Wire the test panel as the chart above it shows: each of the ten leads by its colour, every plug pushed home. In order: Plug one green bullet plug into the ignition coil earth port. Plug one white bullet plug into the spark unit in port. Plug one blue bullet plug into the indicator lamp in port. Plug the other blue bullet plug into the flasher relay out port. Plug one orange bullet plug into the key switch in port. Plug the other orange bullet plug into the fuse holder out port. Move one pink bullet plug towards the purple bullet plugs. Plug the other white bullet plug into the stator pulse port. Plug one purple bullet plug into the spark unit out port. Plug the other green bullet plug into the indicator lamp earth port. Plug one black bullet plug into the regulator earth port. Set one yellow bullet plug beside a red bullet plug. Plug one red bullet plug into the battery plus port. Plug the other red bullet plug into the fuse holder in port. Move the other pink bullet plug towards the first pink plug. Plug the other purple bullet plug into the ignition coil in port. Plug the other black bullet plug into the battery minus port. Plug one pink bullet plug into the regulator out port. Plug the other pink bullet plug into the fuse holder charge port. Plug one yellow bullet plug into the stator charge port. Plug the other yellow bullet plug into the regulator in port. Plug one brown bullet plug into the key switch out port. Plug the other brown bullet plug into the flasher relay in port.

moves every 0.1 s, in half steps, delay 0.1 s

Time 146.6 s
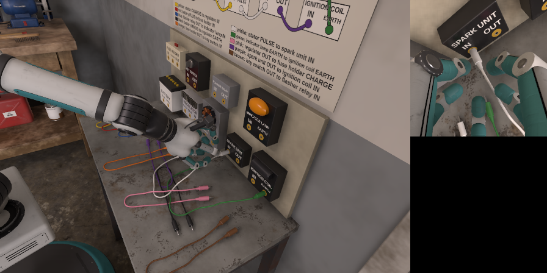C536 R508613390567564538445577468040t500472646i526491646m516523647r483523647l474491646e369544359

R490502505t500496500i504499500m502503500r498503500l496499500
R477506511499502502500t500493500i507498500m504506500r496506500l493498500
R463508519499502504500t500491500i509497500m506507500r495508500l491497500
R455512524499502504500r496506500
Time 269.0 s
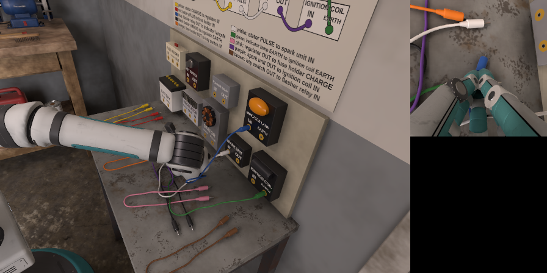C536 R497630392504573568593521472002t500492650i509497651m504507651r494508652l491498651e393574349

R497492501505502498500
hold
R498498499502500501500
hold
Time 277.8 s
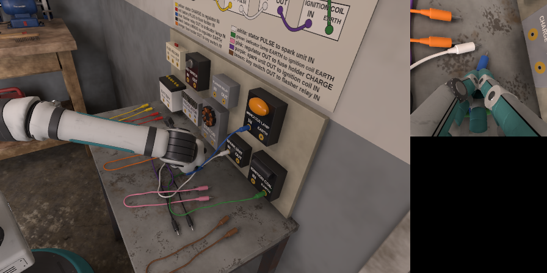C536 R495632402508571570592522467002t500492650i509497651m505507651r494508652l491498651e390572352

hold
hold
R498496499t500510494i486504493m492489493r509488493l514504493
R498494499t500508495i488503495m494491495r508490495l511503495
R498492499t500502496i500500498m499498496r501499497l503500496
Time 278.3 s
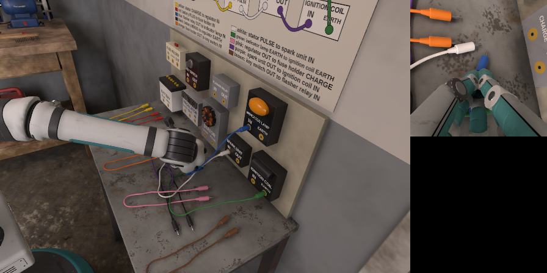C536 R495632402508571570592522467002t500492650i509497651m505507651r494508652l491498651e390572352

R498490499t500504497i496501498m498497498r503496497l504501498
R496484499t500501497i498501495m500499496r502498493l501500494
R496480499t500503498i496501495m499498496r504496492l505501493
R498480499t500499498i499500495m501500496r502498491l501500491
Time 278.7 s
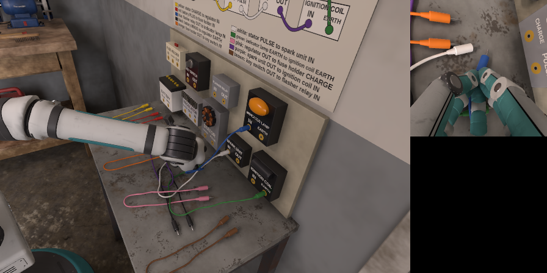C536 R495630402508571570592522467005t500490649i511497651m505508650r493510651l489497651e389572352

R498482499t500496499i502499497m502503498r499500492l498499492
R498488499t500492499i505498498m504506499r496503493l493497494
Rt500490500i507497499m506508500r493507496l489496497
Rt500489500i510497500m507509500r491511499l485496500
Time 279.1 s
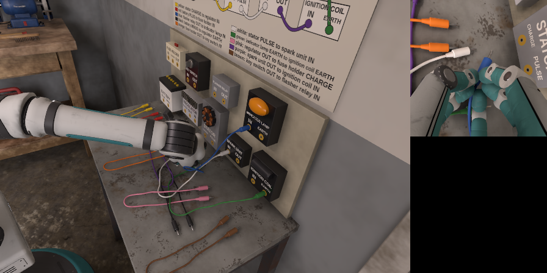C536 R495626402508571570592522467011t500486647i513496647m508510647r492512642l487495642e389572352

Rt500489500i511497500m507510500r492511503l488496503
Rt500490500i511497500m507509500r494509506l491497505
Rt500493500m505507500r497505505l496499505
Ri505498500r499502503
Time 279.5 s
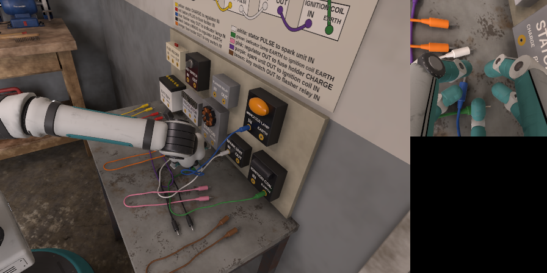C536 R495626402508570570592522467039t500473647i525492647m515521647r483523643l472491644e389572352

hold
hold
Re500492500
Re500484500
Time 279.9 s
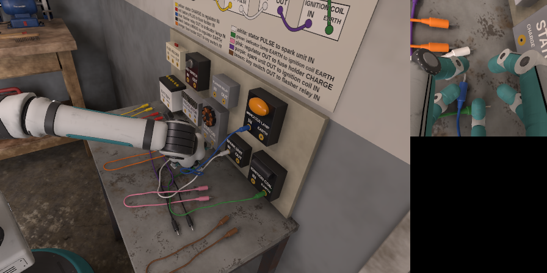C536 R495627402508570570592522467046t500469647i530490647m518525647r481525646l471490647e389572352

Re502476501
Re504472501
Re504468501
Re504466499
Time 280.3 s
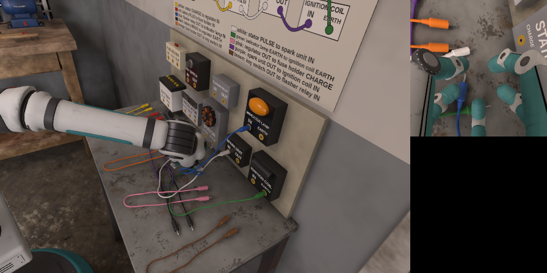C536 R495626402508570570592522467047t500469647i530490647m518525647r482525646l471490647e389567352

Re506468500
Re504472499
Re504476501
hold
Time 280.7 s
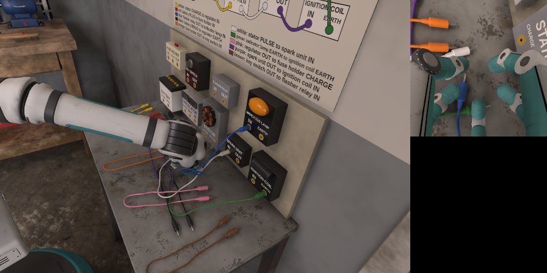C536 R495626402508570570592522467047t500469647i530490647m518525647r482525646l471490647e391560352

R498496499
hold
hold
hold
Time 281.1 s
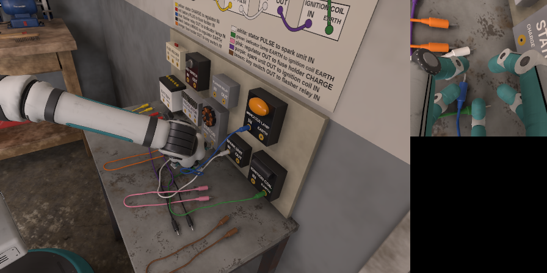C536 R495626402508570570592522467047t500469647i530490647m518525647r482525646l471490647e391558352

R498498493498498499500t500501500i499500500l501500500
R500500489498494499500t500505500i496501500m497497500r502497500l504501500
R502502484498492499500i493502500m495494500r504494500l505502500
R502504477498490499500t500505500i495502500m494492500r506492500l505502500
R502504475498488499500t500505500i495502500m497495500r503496500l505502500
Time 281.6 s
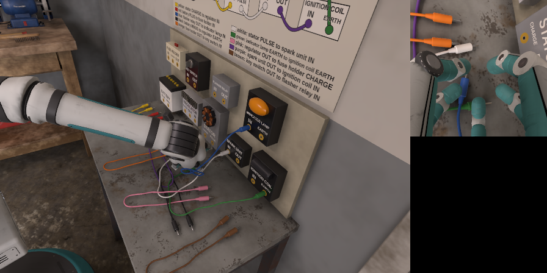C536 R495627400506571570593521470040t500473647i526491647m516523647r483523647l474491647e392559351

R502504477498486499500t500505500i495502500m498496500r503496500l505502500
R502504477497486501500t500503499i495502498m497496498r502497498l505502498
R504504478497488501500t500501500i499500500m499499500r501499500l502500500
R503504480498490499500t500502499i498501499m499498499r501499499l502501499
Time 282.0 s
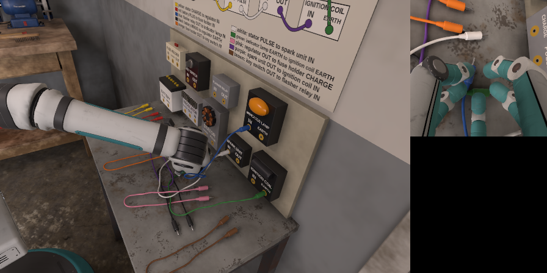C536 R496628395499573569595521479027t500478647i520493646m512517647r488517646l479494647e397562350

R502508482498490499500t500505498i494502498m497495498r503495498l506502498
R500512489t500501500i500500501m500499500r499500500l501500500
R499514497t500502499i497501498m498497498r502497499l504501498
R497510501t500498501i503499501m502503501r498503502l497499501
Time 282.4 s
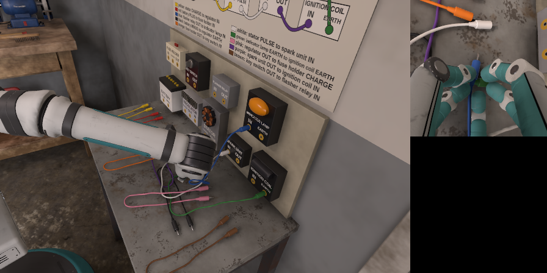C536 R497631392495573568597521485019t500482645i517495645m510513645r490514645l483495645e400564349

R500506500i502499501r498503502
R500502500m502503502
Rr498502502
hold
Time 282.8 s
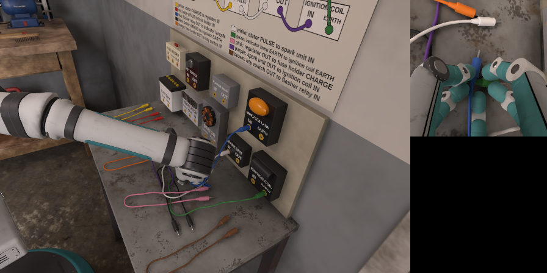C536 R497633392495573568597521485024t500480646i519494646m512516646r488517646l481494646e401565349

hold
R498500499t500503500i497501500m498497500r503496499l502501500
R498502499t500504500i496502500m497496500r504494499l506502500
Rt500504501i495502500m496496500r504494499l509503501
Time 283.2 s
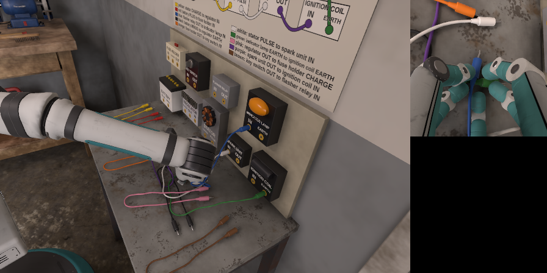C536 R497633392495573568597521485025t500480646i519494647m512516647r488517648l481494646e401565349

Rt500504501i495502500m496496500r504495500l504501501
Rt500505500i495501500m497496500r503496500l505501500
Rt500503499i497501499m498497498r502496498l505502498
Rt500506497i492502496m495493496r505492495l510504495
